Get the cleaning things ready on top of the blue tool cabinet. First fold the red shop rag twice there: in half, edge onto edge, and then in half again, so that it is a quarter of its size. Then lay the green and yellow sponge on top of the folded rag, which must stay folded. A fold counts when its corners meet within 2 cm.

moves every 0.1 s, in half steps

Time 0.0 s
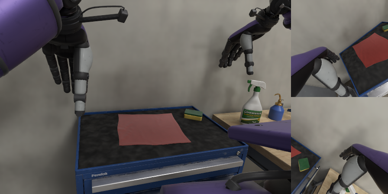C519 R619539495500600500472500596168t526482716i537682718m507683719r478684713l451681680e738513433 L448555391500600499529500404168t526519716i537317718m507317719r478316713l451319680e416548265

R501498497t500501500i500499500m500499500r500499500 L501500497t500499500i500501500m500501500r500501500l500501500
R491500493t500509501i500491501m500491500r500491500l500494504 L504500505t500491501i500509501m500509500r500509500l500507504
R475504484t500512501i500486501m500488500r500488500l500491505 L510502516t500488501i500514501m500512500r500512500l500508504
R455510476500502500500t500515501i500486500m500488500r500488500l500493504 L517506530500502500500t500484501i500514500m500512500r500512500
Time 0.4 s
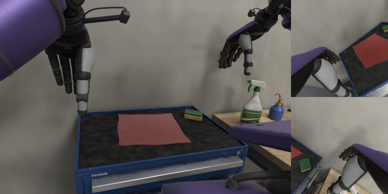C519 R616540493500600500472500596153t526492717i537670720m507673719r478674713l451674684e737513433 L450556394500600499529499404153t527508717i537330720m507327719r478326713l451328685e416549267

R441514473t500513500i500489500m500488500r500488500 L521510539500504500500t500487500i500512500m500512500r500512500l501507503
R435518468502502499500t500513500i500488500m500488500r500488500l501492504 L525512544t500487500i500512500m500512500r500512500l500508504
R435520468500502500500t500513500i500487500m500488500r500488500l501490504 L525514544502502499500t500487500i500513500m500512500r500512500l499513504
R437522468500502500500t500513500i500488500m500488500r500488500l500490504 L527514544503504501500t500486500i500512500m500512500r500512500l499511503
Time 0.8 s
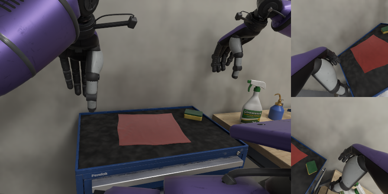C519 R602544488500600500474500597121t526509718i537654719m507658719r478658713l452663688e726512435 L455559403501600498527498404120t527491718i537346719m507342719r478341713l452343690e417552279

R440522469501502502500t500512500i500488500m500488500r500488500l500494502 L526516542t500488500i500512500m500512500r500512500l500509502
R437526468501502502500t500510500i500488500m500488500r500488500l500489502 L524518542503502501500t500489500i500512500m500512500r500512500l500513500
R440528469501502502500t500510500i500488500m500488500r500488500l500483502 L524520542504502499500t500490500i500512500m500512500r500512500l500512500
R440530469t500509500i500488500m500488500r500488500l500485501 L523520540504504499500t500490500i500512500m500512500r500512500l500510500
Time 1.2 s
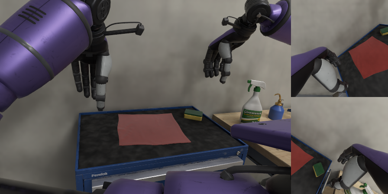C519 R590550482500600500476500597095t526521718i537640719m507644719r478645713l452650691e715513436 L459562412500600498525498403094t527478718i537360719m507356719r478355713l452357691e419555290

R440530469501502502500t500509500i500488500m500488500r500488500l500488500 L523522540t500491500i500512500m500512500r500512500l500512500
R442530468t500509500i500488500m500488500r500488500l500490500 L523522540504502501500t500491500i500512500m500512500r500512500l500512500
R443532472501502502500t500509500i500495500m500489500r500489500l500489500 L523524540504502501500t500491500i500505500m500511500r500511500l500504500
R443536472501502502500t500509500i500496500m500495500r500495500l500496500 L523526539504504501500t500492500i500504500m500505500r500505500l500502500
